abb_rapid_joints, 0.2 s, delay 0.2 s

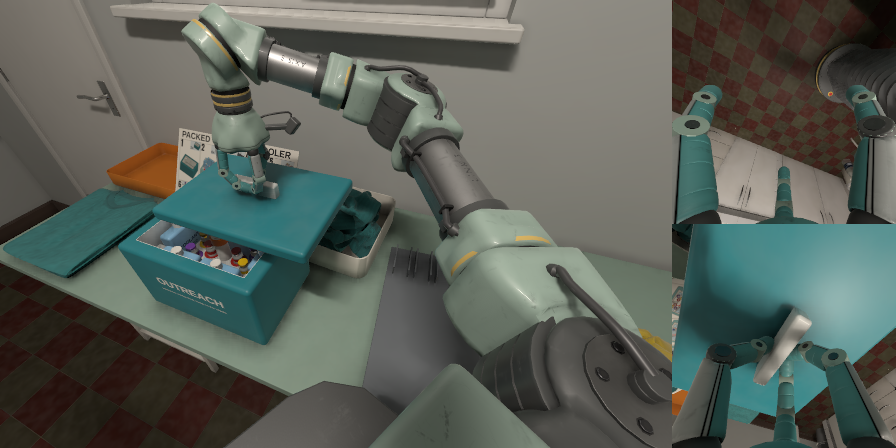R joints 100 33 -81 80 -134 135 57, 561 -214 322, -1 -1 -100, -51 86 0, 10, tips 0 -20 146, 6 7 142, -6 7 142. L joints -14 133 17 85 -85 112 -119, 412 465 450, 0 0 -100, 0 -100 0, 142, tips 0 82 147, 71 -41 147, -71 -41 147. Torso joints 396. Base. Head -38 41. Camera 93 -51 639, 59 -46 -66, -62 -79 0
T_ROB_R: MoveAbsJ [100.2,33.2,-81.0,79.7,-134.3,134.8,57.3], vmax, fine, tool0;
T_ROB_R: g_MoveTo 9.6;
T_ROB_R: Set_thumb [0.0,-20.3,145.8];
T_ROB_R: Set_index [5.6,7.0,142.2];
T_ROB_R: Set_middle [-6.0,6.9,142.1];
T_ROB_L: MoveAbsJ [-13.7,132.6,16.7,85.4,-85.4,111.9,-118.8], vmax, fine, tool0;
T_ROB_L: g_MoveTo 142.1;
T_ROB_L: Set_thumb [0.0,82.0,146.6];
T_ROB_L: Set_index [71.1,-41.0,146.5];
T_ROB_L: Set_middle [-71.1,-41.0,146.5];
Set_torso [396.5];
Set_base [0.0,0.0,0.0];
Set_head [-38.1,41.3];

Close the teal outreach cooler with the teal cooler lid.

T_ROB_R: MoveAbsJ [99.0,17.7,-82.1,60.7,-135.1,130.1,56.3], vmax, fine, tool0;
T_ROB_R: g_MoveTo 22.4;
T_ROB_R: Set_thumb [0.0,18.6,116.8];
T_ROB_R: Set_index [-6.4,-19.0,125.2];
T_ROB_R: Set_middle [5.2,-19.1,126.0];
T_ROB_L: MoveAbsJ [-13.5,132.5,16.6,85.5,-85.4,111.9,-118.7], vmax, fine, tool0;
Set_head [-37.9,41.2];
